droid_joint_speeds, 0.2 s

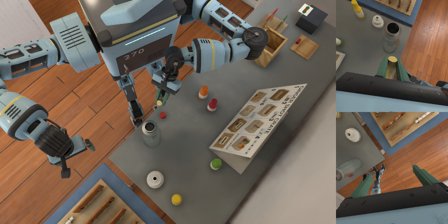R joints -8 120 22 107 -63 81 -154, 399 -422 308, 0 0 -100, 0 -100 0, 110. L joints 105 22 -90 134 63 -71 57, 320 -42 233, 30 -46 -83, -86 -51 -3, 23. Torso joints 495. Base. Camera 720 -220 1219, -32 17 -93, 47 88 0

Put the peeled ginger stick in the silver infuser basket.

[0.00, 0.00, 0.00, 0.00, 0.00, 0.00, 0.00, 0.00, -0.08, -0.02, 0.10, 0.09, -0.55, 0.01, 0.39, 0.86, 0.000, 0.000, 0.000, 0.00]
